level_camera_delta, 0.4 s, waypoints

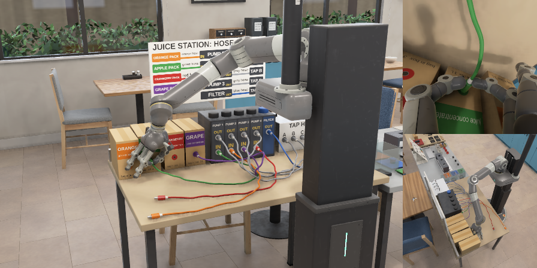R -229 659 1759, -22 95 22, -72 0 -70, 10, tips 0 -20 158, 30 101 174, 0 13 159, -30 100 174. Base. Camera 1508, -1 29 96, 100 2 0

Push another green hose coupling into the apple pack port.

R500499500501500501501t500501500i500522484m500503501r500523484 B500500499
